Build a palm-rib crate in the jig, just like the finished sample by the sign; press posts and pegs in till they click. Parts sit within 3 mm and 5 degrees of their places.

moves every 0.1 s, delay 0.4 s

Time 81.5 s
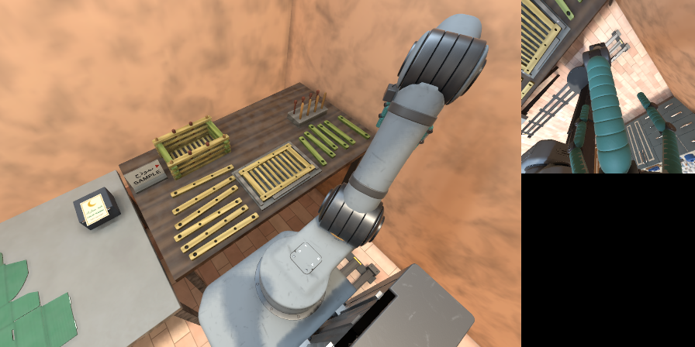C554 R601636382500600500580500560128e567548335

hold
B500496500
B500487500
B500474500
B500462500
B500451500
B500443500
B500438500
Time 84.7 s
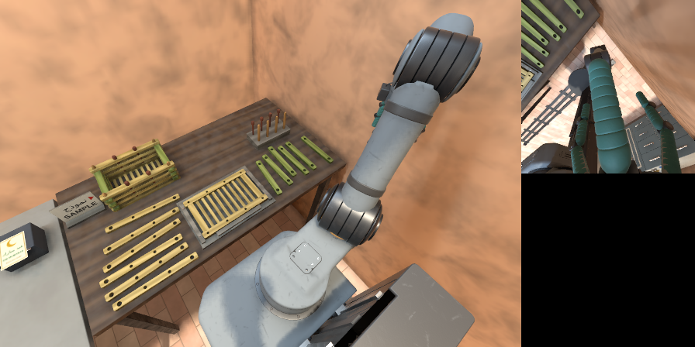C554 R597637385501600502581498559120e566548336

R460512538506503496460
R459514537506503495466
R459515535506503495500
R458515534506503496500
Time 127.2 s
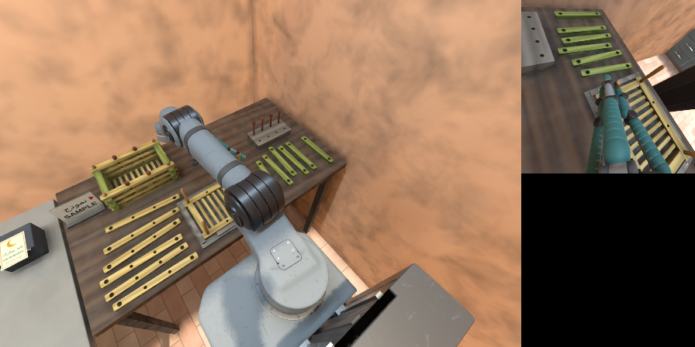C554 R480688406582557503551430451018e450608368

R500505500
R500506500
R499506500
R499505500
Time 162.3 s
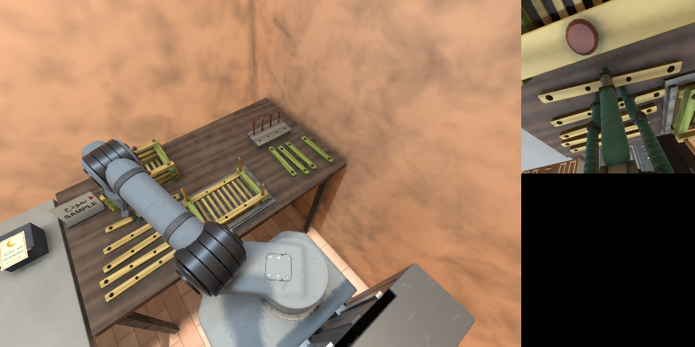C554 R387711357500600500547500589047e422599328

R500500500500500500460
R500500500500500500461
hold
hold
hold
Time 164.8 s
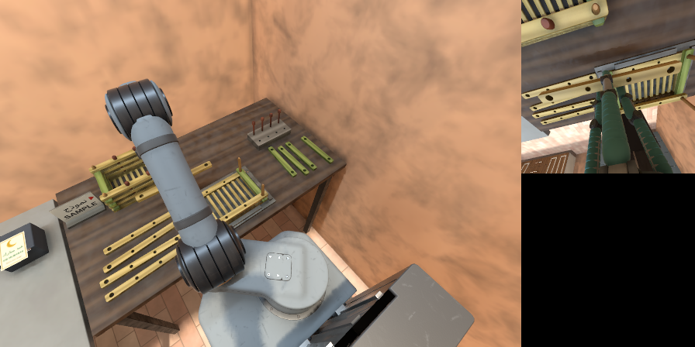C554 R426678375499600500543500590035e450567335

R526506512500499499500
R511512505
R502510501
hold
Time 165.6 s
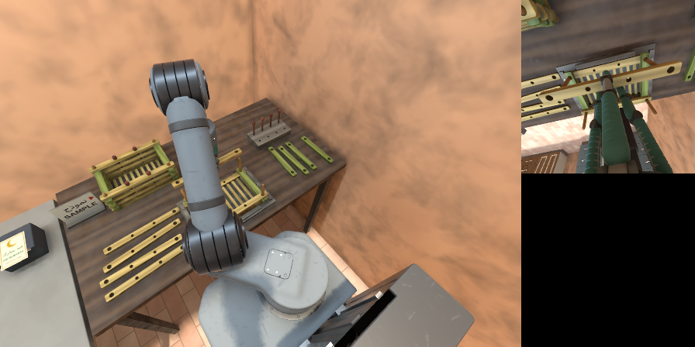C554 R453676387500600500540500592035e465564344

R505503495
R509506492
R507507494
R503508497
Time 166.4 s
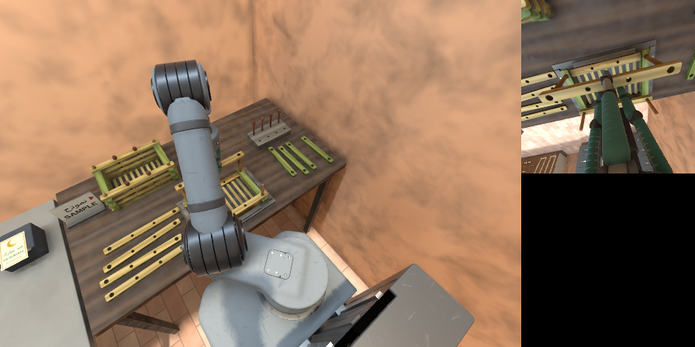C554 R455678385500600500540500592035e466564344

R500529501
R500529501
R500526500
R500521500
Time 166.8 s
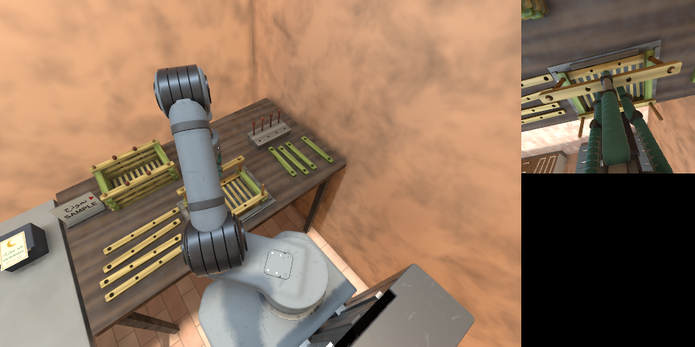C554 R455686385500600500540500592035e465567346

R500515500e499512501
R500509500
hold
hold
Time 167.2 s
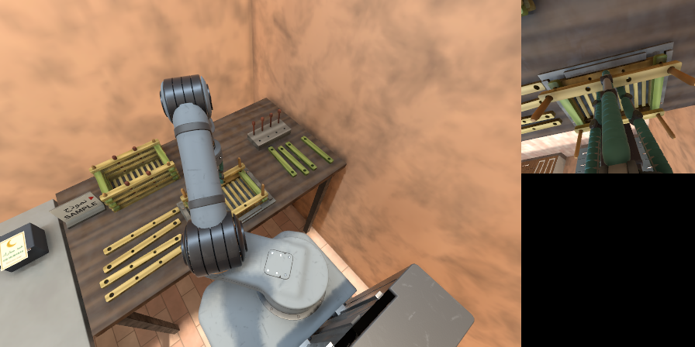C554 R455698385500600500540500592035e464575351

hold
R501501500500500500514
R500501500500500500511
R500500500
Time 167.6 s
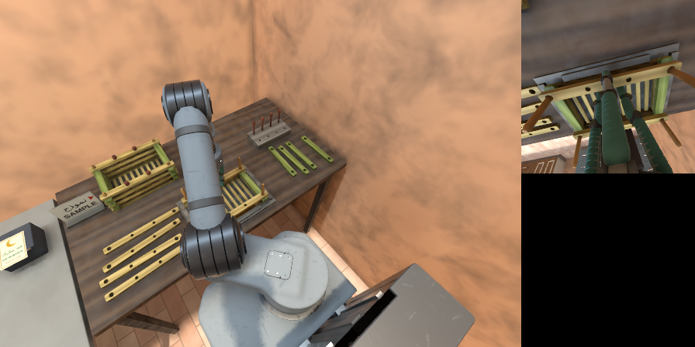C554 R455700385500600500540500592035e463578352

hold
R500498500
R500492500
R500483500
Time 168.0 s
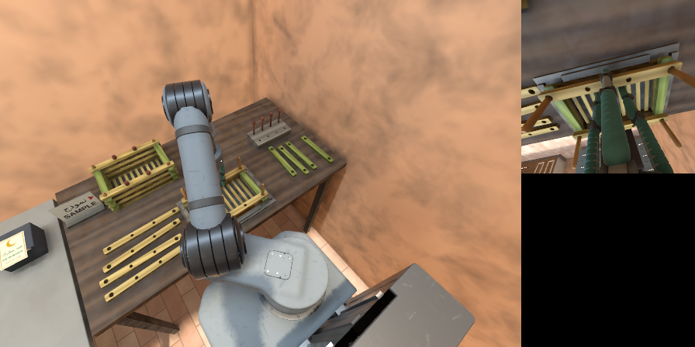C554 R455701385500600500540500592046e463578352

R500471500500506500500
R500462499500512500500
R501458500499516500500
R503459501499518500500
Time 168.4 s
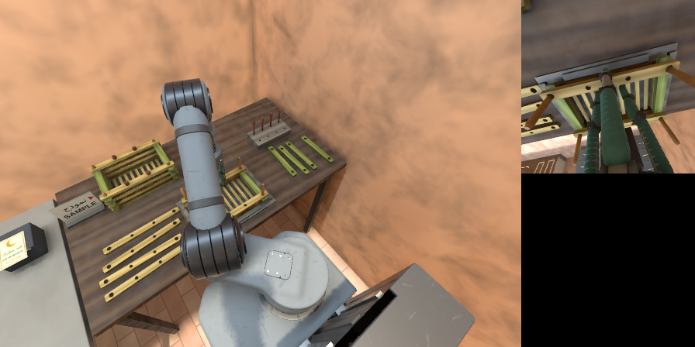C554 R455698385500600500540500592046e463577351

R512465507499519500500
R521473512499519500500
R531486518499519500500
R536499521500519500500
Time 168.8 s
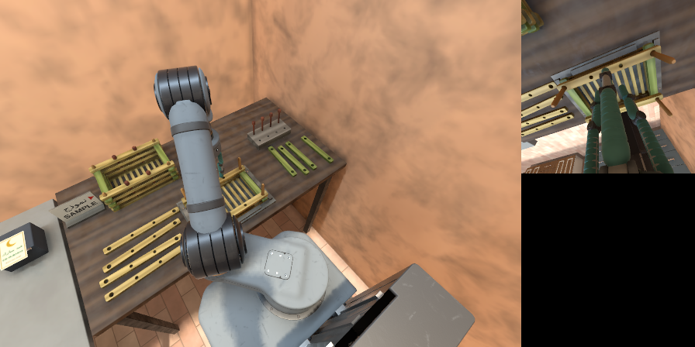C554 R456682385500600500556500583046e465567346

R537506522500519500500
R536507521500519500500
R536507521500519500500
R537508520500519499500
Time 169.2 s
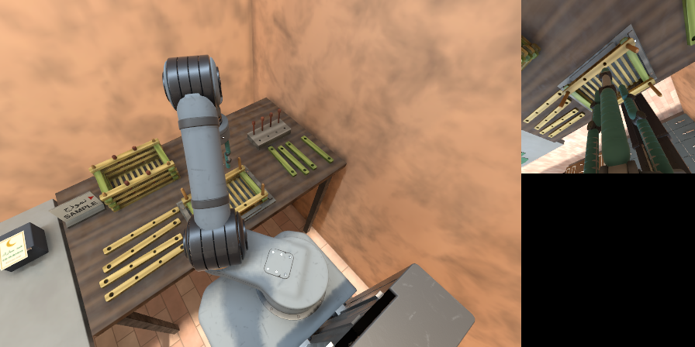C554 R466672391500600500577500564046e471562345

R537507521500519499500
R537507521501518500500
R537507521501518500500
R537507521501519500500e522515514
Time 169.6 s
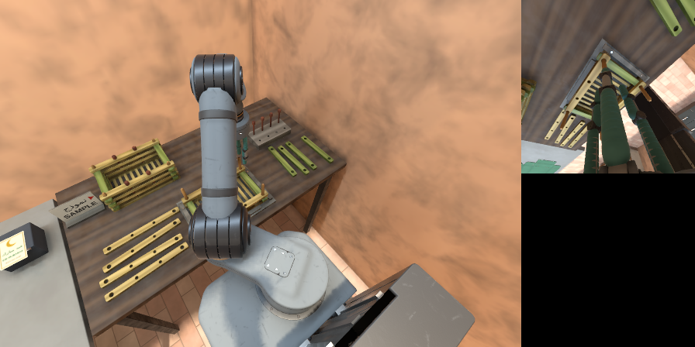C554 R481676400499600500592501540046e480565353

R536507521500519500500
R536508520500519500500
R537508521501518499500
R537509521501518499500
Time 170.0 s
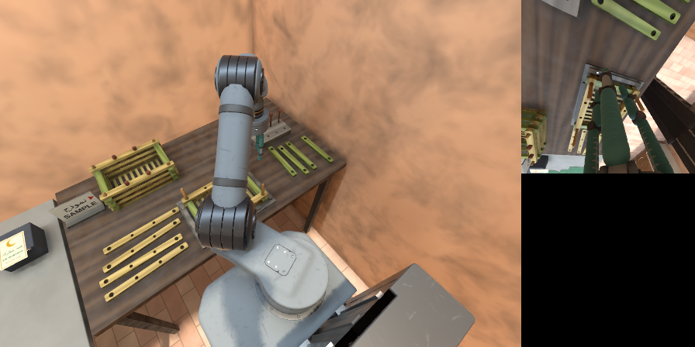C554 R497679409500600500599500513046e490570361

R534513519501519500500
R529520517501519500500
R519528512501517500500
R508534505501514500500
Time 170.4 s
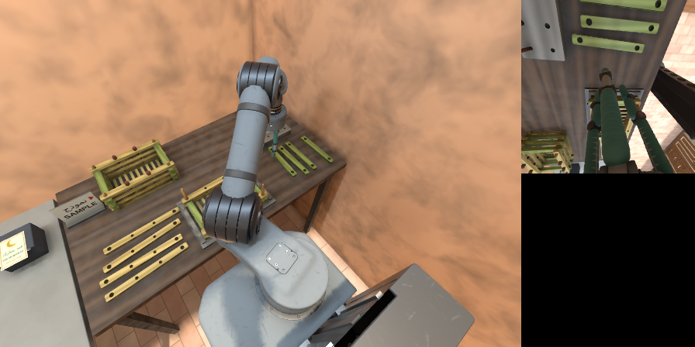C554 R513682418500600500599500485046e500577368

R501529501501508500500
R499520500
R499510501
R499504500
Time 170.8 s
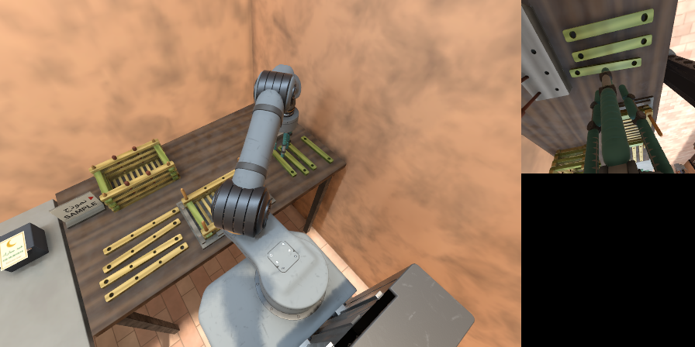C554 R524692424499600499591500459046e509587375

hold
hold
hold
hold
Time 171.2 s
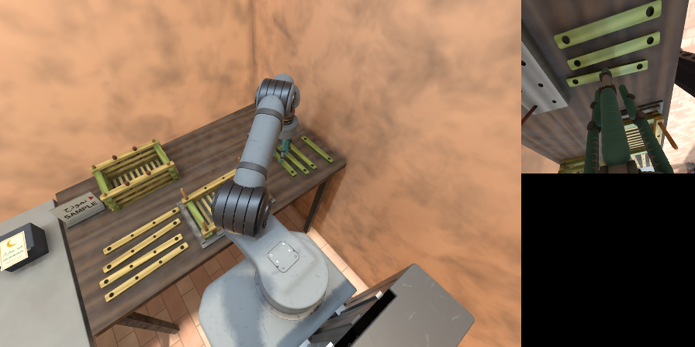C554 R524700424500600500589500455046e510593377

R500506500
R499511499
R499514499
R500513500
R500511500
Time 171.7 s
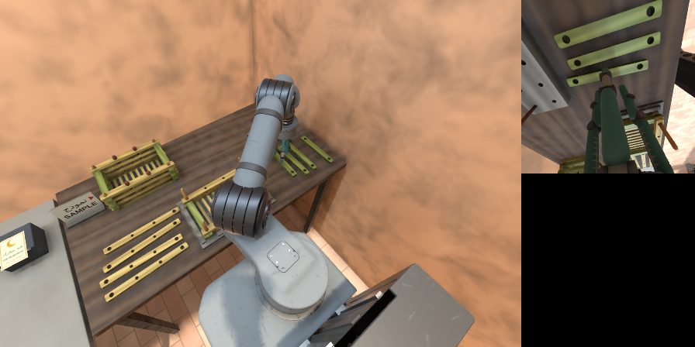C554 R524700424500600500589500455046e510593377

R500509500
R500507500500500499500
R500508500
R500508500
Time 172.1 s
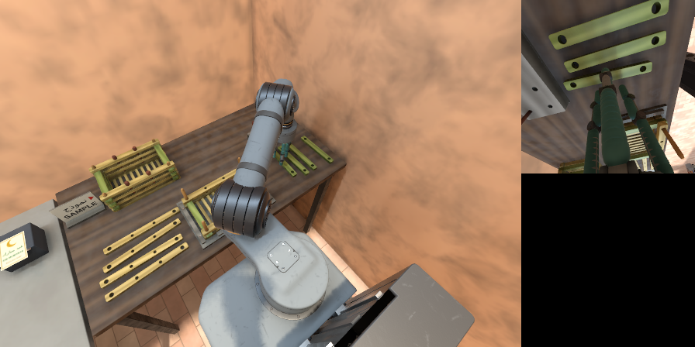C554 R524705424500600500589500455046e510596378

R500506500
R500503500
hold
hold
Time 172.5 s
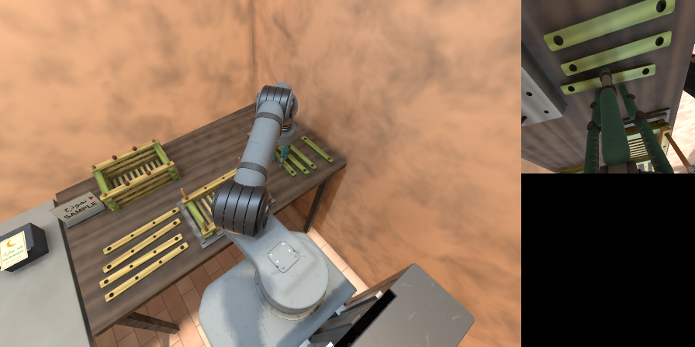C554 R523709424500600500590500455046e510599379

R500500500500500500460
R501500500500500500460
R501500500500500500460
R500500500500500500460
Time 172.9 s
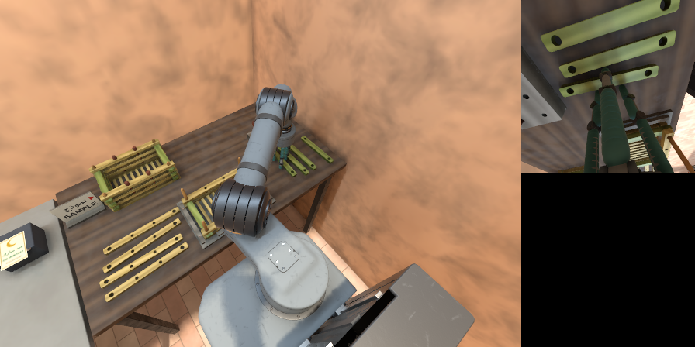C554 R523710424500600500589500455046e510600379

hold
hold
hold
hold
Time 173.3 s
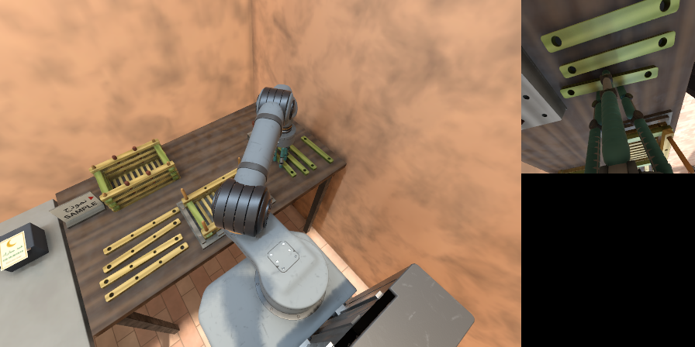C554 R524710424500600500589500455037e510600379

R500499499
R500494499
R499486499
R491477491
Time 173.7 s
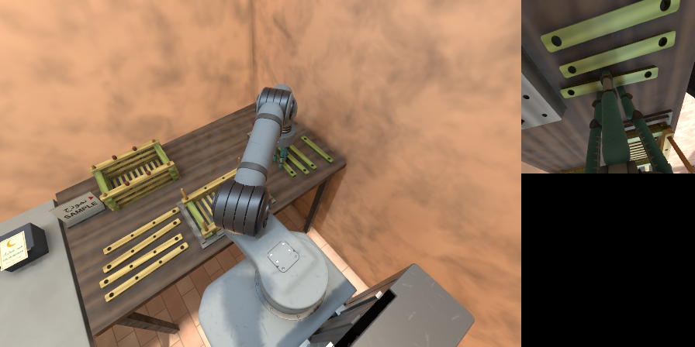C554 R523710424500600500589500455035e510600379

R482472481
R475470473500499500500e478469474
R471471469499498500500
R470473467
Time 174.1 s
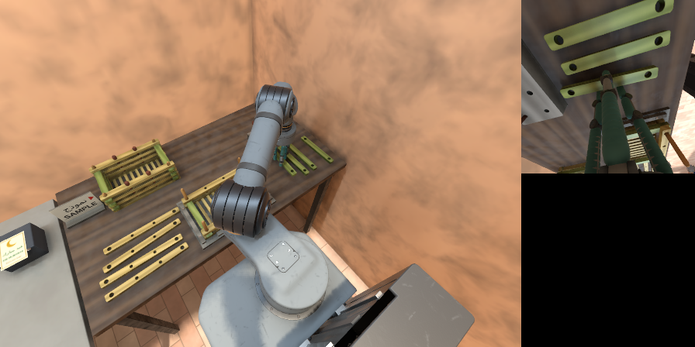C554 R523706423500600500589500455035e510598378

R471474468498499500500
R471474468499498500500
R470474468499498500500
R471474468
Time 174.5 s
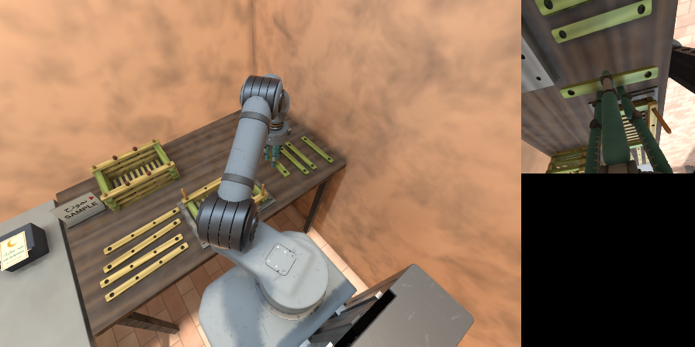C554 R512694412500600501590501457035e502585368

R474476471498499500500
R481482479
R487489487498499500500
R494495494
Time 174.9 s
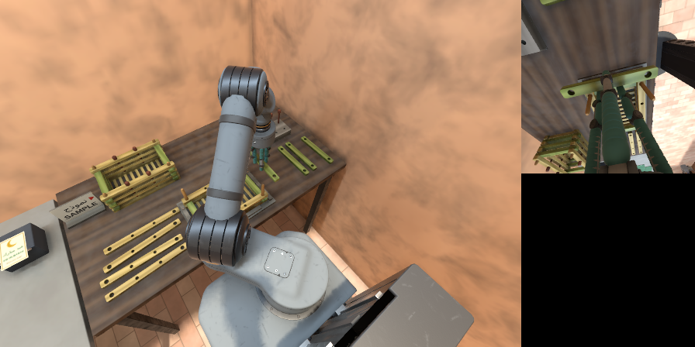C554 R500683398500600502591501459035e492572355

hold
hold
R500500500
hold
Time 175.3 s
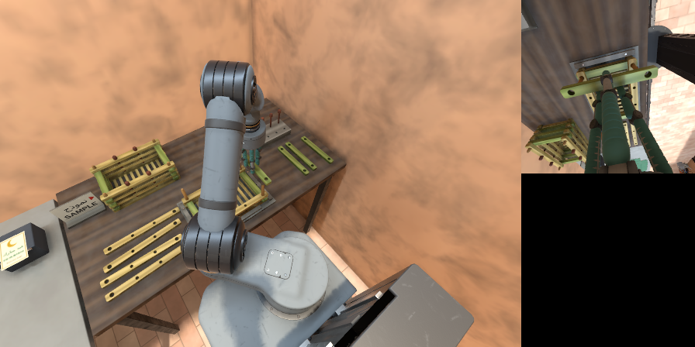C554 R493676390500600500592500460035e487564346

hold
R495502496
R491505493
R493507495
R497509498
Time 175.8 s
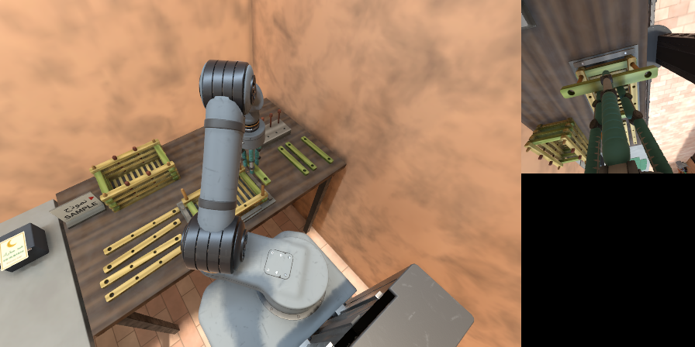C554 R492676390500600500592500460035e486564346

R500511500
R501515500
R500522500
R500529500501500500500
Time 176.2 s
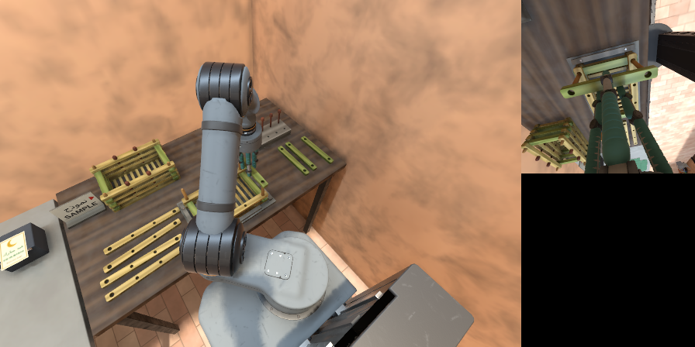C554 R490678388500600500592500460035e485565345

R500531500
R500527500
R500519500
R500511500
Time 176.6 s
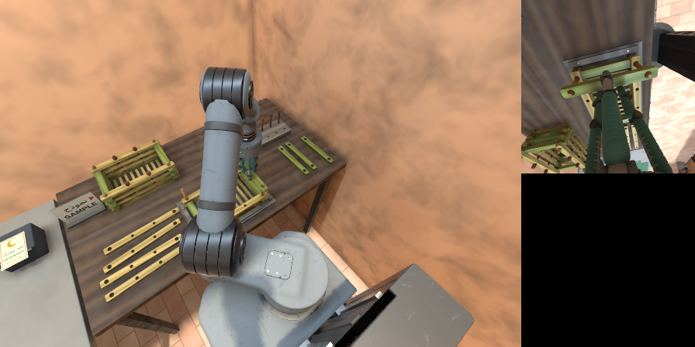C554 R490687388500600499592500460035e485569348

hold
R500501500
hold
hold
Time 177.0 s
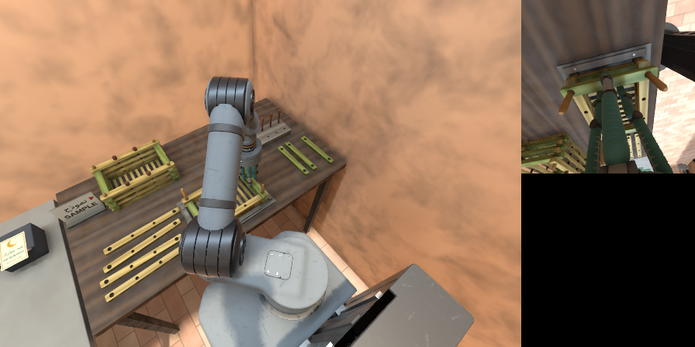C554 R490697388500600500592500460035e485576352

R500501500500500500514
R500501500500500500512
hold
hold
hold
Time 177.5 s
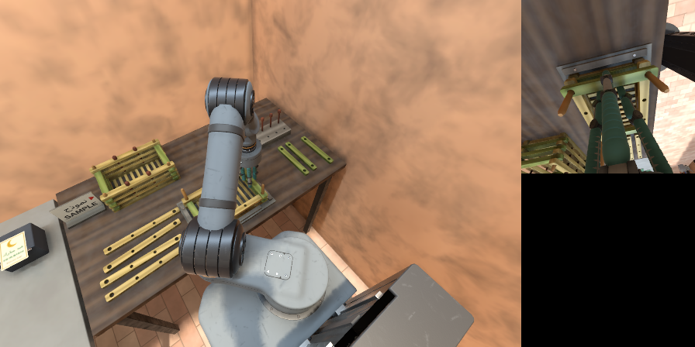C554 R490697388500600500592500460035e485576352

hold
R500496500
R500490500
R505483504e502492494
R513478511
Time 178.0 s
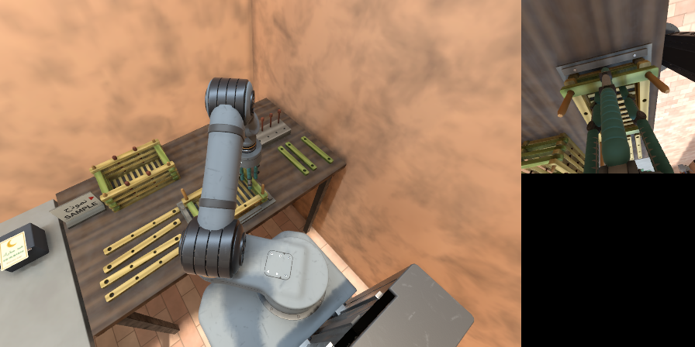C554 R490697388500600500592500460047e485577352

R524483519
R534496527
R539506531
R540509532
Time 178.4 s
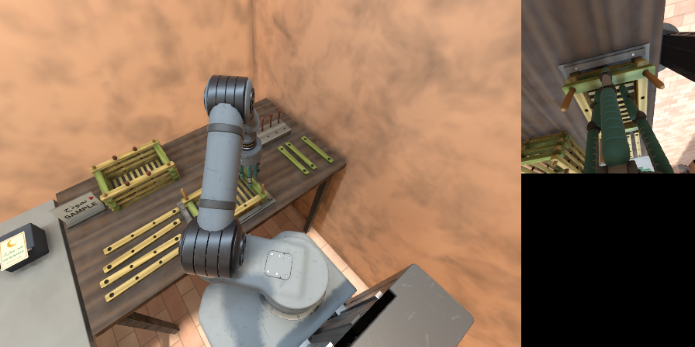C554 R491693389500600500592500460047e486574351

R539509531
R539508531
R539508531501499500500
R540509532
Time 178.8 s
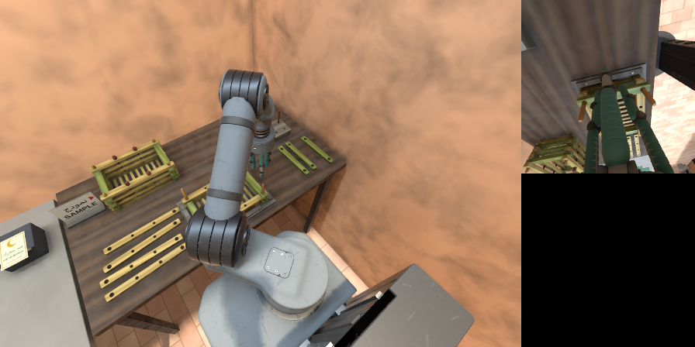C554 R503690399500600500592500460047e494575357

R538509531
R536508529
R528509522
R516511512
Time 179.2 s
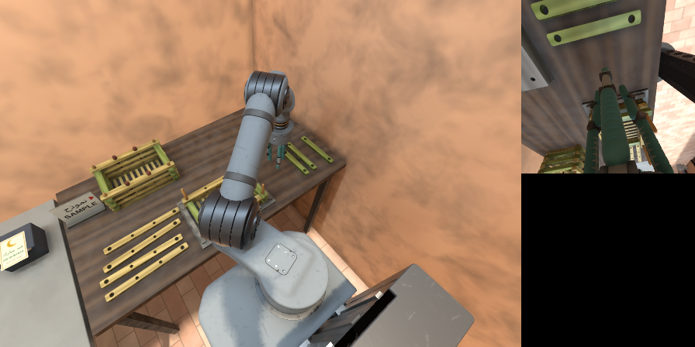C554 R520694412500600499592499461047e506583369

R505510505
hold
hold
R500500500
